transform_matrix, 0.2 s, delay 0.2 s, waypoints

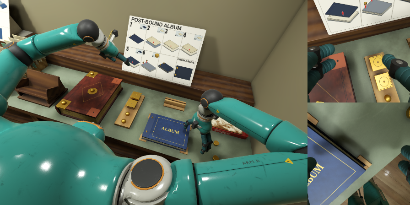R 367 -355 71, -1 -2 -100, -71 -70 2, 118, tips 0 -70 146, 12 66 147, -12 65 147. L 561 70 243, 59 -18 -79, -30 -95 0, 66, tips 0 42 145, 12 -41 147, -12 -41 146. Base. Camera -59 -245 676, 68 14 -72, 28 -96 7
right matrix: 0.702 -0.712 -0.009 0.367 -0.712 -0.702 -0.019 -0.355 0.007 0.019 -1.000 0.071; gripper: 0.118; thumb: 0.000 -0.070 0.146; index: 0.012 0.066 0.147; middle: -0.012 0.065 0.147
left matrix: 0.750 -0.301 0.589 0.561 -0.238 -0.954 -0.185 0.070 0.618 -0.002 -0.786 0.243; gripper: 0.066; thumb: 0.000 0.042 0.145; index: 0.012 -0.041 0.147; middle: -0.012 -0.041 0.146
base: 0.000 0.000 0.000

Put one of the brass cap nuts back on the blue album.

right matrix: 0.962 -0.272 0.000 0.342 -0.272 -0.962 -0.017 -0.445 0.005 0.016 -1.000 0.069; gripper: 0.090; thumb: 0.000 -0.058 0.146; index: 0.012 0.046 0.147; middle: -0.012 0.046 0.147
left matrix: 0.755 -0.305 0.581 0.561 -0.239 -0.952 -0.190 0.071 0.611 0.005 -0.792 0.243
